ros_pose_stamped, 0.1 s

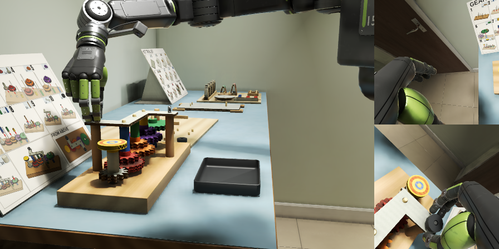R 561 -300 969, -1 -1 -100, 36 93 -1, 30, tips 16 25 124, 24 70 125, 7 70 125, -10 43 56, -22 42 51. L 424 -46 1273, 0 0 -100, -100 0 0, 96, tips 15 12 123, 21 -106 124, 4 -106 125, -13 -107 122, -28 -104 102. Base. Camera 665 492 1108, -35 -91 -20, -93 36 0
right_pose: {position: {x: 0.5608, y: -0.3000, z: 0.9695}, orientation: {x: -0.183, y: -0.983, z: 0.006, w: 0.002}}
right_gripper: {position: 0.0303}
right_thumb: {thumb_x: 0.0162, thumb_y: 0.0245, thumb_z: 0.1242}
right_index: {index_x: 0.0240, index_y: 0.0701, index_z: 0.1252}
right_middle: {middle_x: 0.0066, middle_y: 0.0696, middle_z: 0.1248}
right_ring: {ring_x: -0.0103, ring_y: 0.0428, ring_z: 0.0562}
right_little: {little_x: -0.0220, little_y: 0.0418, little_z: 0.0509}
left_pose: {position: {x: 0.4238, y: -0.0461, z: 1.2726}, orientation: {x: -0.707, y: 0.707, z: 0.002, w: 0.000}}
left_gripper: {position: 0.0960}
left_thumb: {thumb_x: 0.0150, thumb_y: 0.0120, thumb_z: 0.1231}
left_index: {index_x: 0.0211, index_y: -0.1056, index_z: 0.1242}
left_middle: {middle_x: 0.0040, middle_y: -0.1062, middle_z: 0.1253}
left_ring: {ring_x: -0.0126, ring_y: -0.1069, ring_z: 0.1215}
left_little: {little_x: -0.0281, little_y: -0.1044, little_z: 0.1022}
base: {forward: 0.0000, left: 0.0000, turn_left: 0.000}

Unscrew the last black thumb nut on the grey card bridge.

right_pose: {position: {x: 0.5607, y: -0.2991, z: 0.9702}, orientation: {x: -0.361, y: -0.933, z: 0.003, w: -0.001}}
right_gripper: {position: 0.0314}
right_thumb: {thumb_x: 0.0157, thumb_y: 0.0235, thumb_z: 0.1242}
right_index: {index_x: 0.0240, index_y: 0.0706, index_z: 0.1252}
right_middle: {middle_x: 0.0066, middle_y: 0.0699, middle_z: 0.1248}
right_ring: {ring_x: -0.0103, ring_y: 0.0413, ring_z: 0.0602}
right_little: {little_x: -0.0220, little_y: 0.0408, little_z: 0.0539}
left_pose: {position: {x: 0.4237, y: -0.0457, z: 1.2729}, orientation: {x: -0.707, y: 0.707, z: 0.001, w: 0.000}}
base: {forward: -0.0001, left: 0.0000, turn_left: 0.000}
